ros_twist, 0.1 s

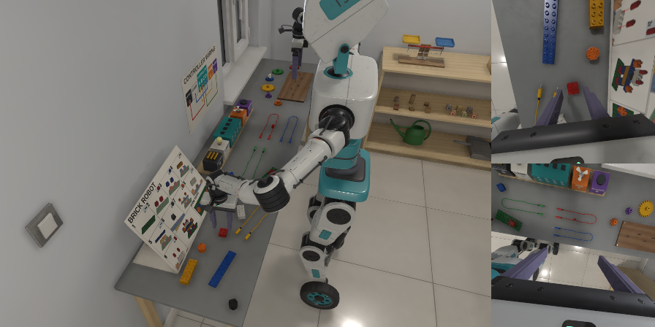R 270 -410 1096, 0 0 -100, 0 -100 0, 128. L 419 368 788, 0 0 -100, 100 7 0, 52. Base. Camera 66 1166 1897, 22 -71 -67, -96 -27 -3

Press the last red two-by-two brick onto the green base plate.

right_twist: {linear: {x: 0.000, y: 0.000, z: 0.000}, angular: {x: 0.00, y: 0.00, z: 0.00}}
right_gripper: {position: 0.128}
left_twist: {linear: {x: 0.000, y: 0.000, z: -0.095}, angular: {x: 0.00, y: 0.00, z: 0.00}}
left_gripper: {position: 0.052}
cmd_vel: {linear: {x: 0.000, y: 0.000}, angular: {z: 0.00}}
